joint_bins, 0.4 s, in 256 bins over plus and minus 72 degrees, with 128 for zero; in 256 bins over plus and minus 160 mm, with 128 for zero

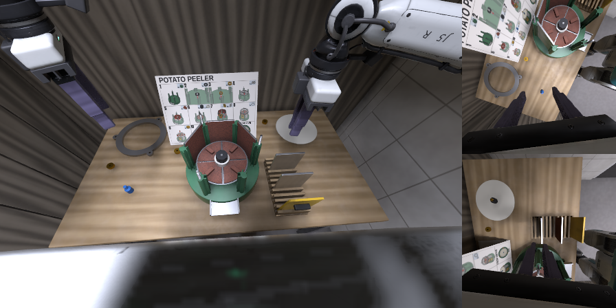R joints 100 46 -93 105 -82 93 -23, 448 -207 267, 0 0 -100, -99 15 0, 18. L joints 105 56 -86 99 102 -105 -14, 451 293 345, 0 0 -100, -86 -51 0, 70. Torso joints 406. Base. Head -3 56. Camera 141 -4 603, 56 -3 -83, -5 -100 0

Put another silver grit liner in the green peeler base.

122 136 120 135 120 117 112 36 128 128 128 128 128 127 128 139 126 128 128 128 128 128
